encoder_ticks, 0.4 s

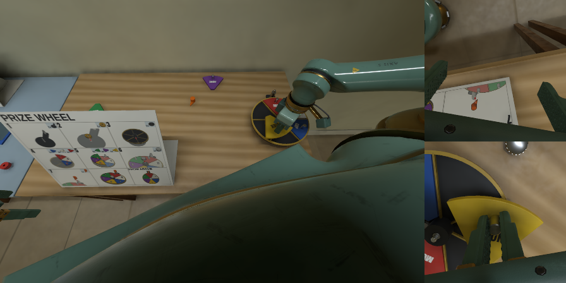R joints 60 91 -82 139 -134 87 2, 262 -359 114, -5 1 -100, -40 92 2, 13. L joints 16 89 -27 112 108 -88 1, 352 471 126, 0 0 -100, 74 67 0, 110. Torso joints 353. Base. Camera 116 -25 568, 39 -17 -90, -40 -91 0
2732,3080,1120,3625,521,3038,2068,13,2224,3061,1738,3319,3279,1050,2056,110,353,0,0,2048

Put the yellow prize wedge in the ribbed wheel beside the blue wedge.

2698,3170,1085,3580,593,2926,2209,0,2225,3060,1738,3319,3279,1048,2057,110,353,0,0,2048
